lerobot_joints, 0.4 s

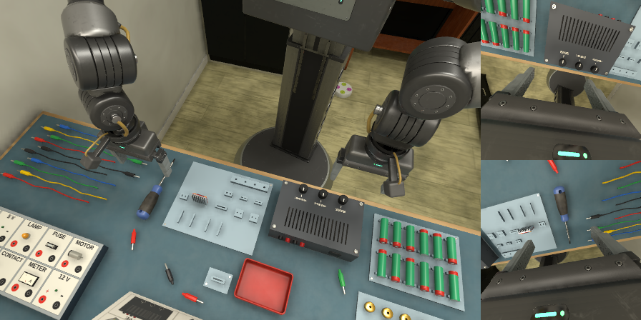R joints 103 13 -123 77 -63 19 -37, 606 -172 162, 0 0 -100, 20 -98 0, 110. L joints 111 40 -122 130 -66 1 7, 411 278 179, 0 0 -100, 20 -98 0, 97. Torso joints 779. Base. Camera 777 200 719, -45 -28 -85, -50 86 -2
{"right_j1.pos": 103.1, "right_j2.pos": 13.3, "right_j3.pos": -122.9, "right_j4.pos": 77.3, "right_j5.pos": -63.3, "right_j6.pos": 18.8, "right_j7.pos": -36.9, "right_grip.pos": 100, "left_j1.pos": 111.2, "left_j2.pos": 40.3, "left_j3.pos": -122.5, "left_j4.pos": 130.3, "left_j5.pos": -66.0, "left_j6.pos": 0.7, "left_j7.pos": 6.9, "left_grip.pos": 89, "t1.pos": 778.9, "forward.pos": 0.0, "left.pos": 0.0, "turn_left.pos": 0.0}

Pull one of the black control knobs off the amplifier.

{"right_j1.pos": 103.1, "right_j2.pos": 13.3, "right_j3.pos": -122.9, "right_j4.pos": 77.3, "right_j5.pos": -63.3, "right_j6.pos": 18.8, "right_j7.pos": -36.9, "right_grip.pos": 100, "left_j1.pos": 106.5, "left_j2.pos": 39.6, "left_j3.pos": -123.3, "left_j4.pos": 128.3, "left_j5.pos": -64.7, "left_j6.pos": -3.4, "left_j7.pos": 5.6, "left_grip.pos": 63, "t1.pos": 778.9, "forward.pos": 0.0, "left.pos": 0.0, "turn_left.pos": 0.0}
